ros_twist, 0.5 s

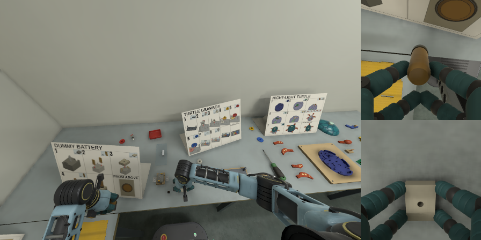R 330 -37 16, 0 0 -100, -2 100 0, 28, tips 19 -23 131, 19 22 131, -19 22 131, -19 -23 130. L 251 289 126, 0 0 -100, 10 -99 0, 16, tips 18 14 131, 19 -18 131, -19 -6 127, -19 5 128. Base. Camera 132 -6 742, 70 -5 -72, -8 -100 0

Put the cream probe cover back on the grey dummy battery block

right_twist: {linear: {x: 0.004, y: 0.006, z: 0.056}, angular: {x: 0.00, y: 0.00, z: 0.00}}
right_gripper: {position: 0.013}
right_thumb: {thumb_x: 0.000, thumb_y: 0.004, thumb_z: -0.001}
right_index: {index_x: 0.000, index_y: -0.007, index_z: -0.003}
right_middle: {middle_x: 0.000, middle_y: -0.007, middle_z: -0.003}
right_ring: {ring_x: 0.000, ring_y: 0.007, ring_z: -0.002}
left_twist: {linear: {x: 0.000, y: 0.000, z: 0.000}, angular: {x: 0.00, y: 0.00, z: 0.00}}
left_gripper: {position: 0.001}
left_thumb: {thumb_x: 0.000, thumb_y: 0.000, thumb_z: 0.000}
left_index: {index_x: 0.000, index_y: 0.000, index_z: 0.000}
left_middle: {middle_x: 0.000, middle_y: 0.000, middle_z: 0.000}
left_ring: {ring_x: 0.000, ring_y: 0.000, ring_z: 0.000}
cmd_vel: {linear: {x: 0.000, y: 0.000}, angular: {z: 0.000}}
